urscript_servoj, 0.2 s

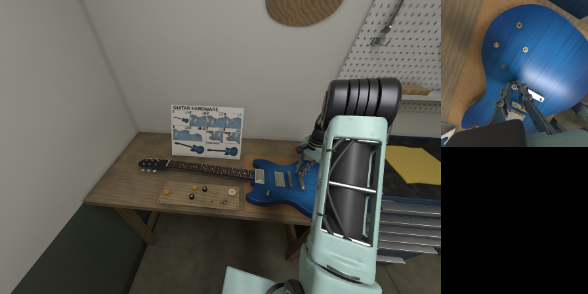R joints -1 44 -17 87 15 52 19, 580 -100 85, 0 0 -100, -64 -77 0, 14. Torso joints 424. Base. Head 15 42. Camera 1 157 687, 72 19 -67, 26 -97 0
servoj([-0.0219, 0.7610, -0.2987, 1.5199, 0.2617, 0.9014, 0.3349])
rq_move(229)
set_torso([0.424])
set_base([0.000, 0.000, 0.0000])
set_head([0.2616, 0.7332])

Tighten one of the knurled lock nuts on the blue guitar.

servoj([-0.0261, 0.7641, -0.3045, 1.5157, 0.2670, 0.9042, 0.3587])
rq_move(247)
set_base([0.000, 0.000, -0.0004])
